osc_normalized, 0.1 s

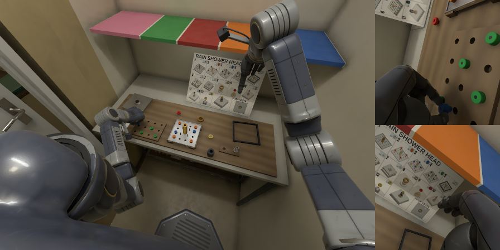R 592 17 372, 0 0 -100, 100 0 0, 96, tips 15 -12 123, 21 106 124, 4 106 125, -13 107 122, -28 104 102. L 457 481 59, 19 38 -91, -89 45 0, 4, tips 15 -34 124, 16 -61 126, 7 -45 63, -10 -43 56, -22 -41 51. Camera 103 31 689, 56 23 -80, 39 -92 0

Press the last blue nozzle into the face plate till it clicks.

[0.000, 0.000, 0.000, 0.000, 0.000, 0.000, -1.00, 0.000, 0.000, 0.000, 0.000, 0.000, 0.000, 0.000, 0.000, 0.000, 0.000, 0.000, 0.000, 0.000, 0.000, 0.000, -0.001, -0.092, 0.017, 0.000, 0.000, 0.000, 1.00, 0.000, 0.000, 0.000, 0.000, 0.000, 0.000, 0.000, 0.000, 0.000, 0.000, 0.000, 0.000, 0.000, 0.000, 0.000]
